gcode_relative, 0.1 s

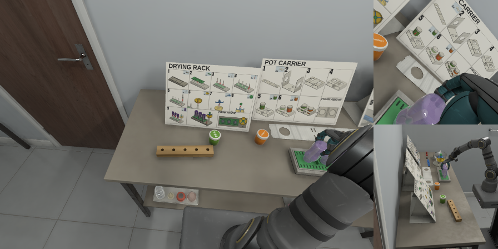R 409 -307 130, 0 0 -100, 99 -12 0, 41, tips 12 11 104, 18 65 105, 4 64 106. Base. Head 5 50. Camera 16 165 679, 64 6 -77, 9 -100 0

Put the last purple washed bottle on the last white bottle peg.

G91 G1 X-0.1 Y0.0 Z-1.5 A0.0 B0.0 C0.0 S26.2
